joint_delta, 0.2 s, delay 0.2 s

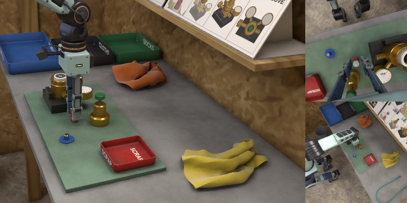R joints 38 41 43 99 -34 54 20, 535 -55 50, -1 0 -100, 1 100 0, 34. Torso joints 305. Camera 229 -1071 609, 43 79 -44, 89 -45 7

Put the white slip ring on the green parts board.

R510499515499495510504503
